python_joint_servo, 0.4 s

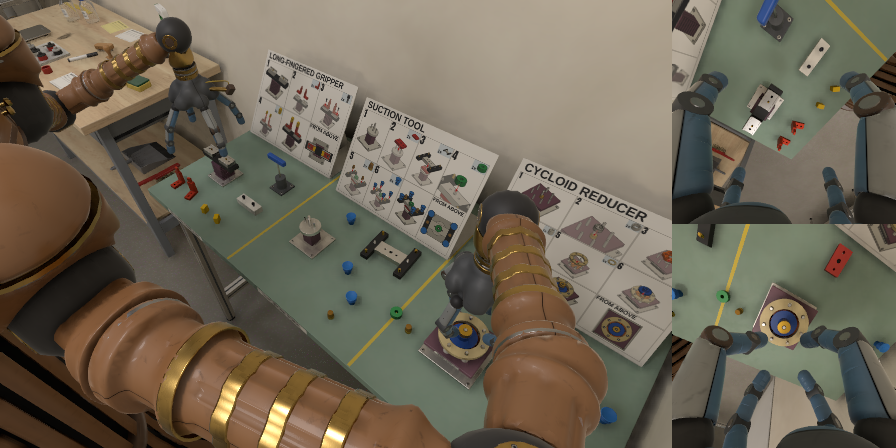R joints 70 98 -106 111 91 -71 137, 606 -421 176, 1 0 -100, -12 -99 0, 70, tips 0 -45 179, 44 0 178, 0 45 179, -44 0 178. L joints -89 -62 99 133 74 -115 126, 449 446 213, 0 0 -100, 0 -100 0, 195, tips 0 110 179, 110 0 179, 0 -110 179, -110 0 179. Torso joints 421. Base. Camera 184 -621 900, 37 57 -73, 81 -59 -6
right.servo_j([1.216, 1.703, -1.855, 1.943, 1.585, -1.247, 2.397])
right.gripper.move(0.070)
right.move_thumb(0.000, -0.045, 0.179)
right.move_index(0.044, 0.000, 0.178)
right.move_middle(0.000, 0.045, 0.179)
right.move_ring(-0.044, 0.000, 0.178)
left.servo_j([-1.561, -1.076, 1.730, 2.320, 1.285, -2.010, 2.205])
left.gripper.move(0.195)
left.move_thumb(0.000, 0.110, 0.179)
left.move_index(0.110, 0.000, 0.179)
left.move_middle(0.000, -0.110, 0.179)
left.move_ring(-0.110, 0.000, 0.179)
torso.move(0.421)
base.move(0.000, 0.000, 0.000)

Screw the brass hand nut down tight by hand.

right.servo_j([1.289, 1.767, -1.785, 1.990, 1.666, -1.293, 2.358])
right.move_index(0.045, 0.000, 0.178)
right.move_ring(-0.045, 0.000, 0.178)
left.servo_j([-1.562, -1.076, 1.729, 2.318, 1.283, -2.009, 2.205])
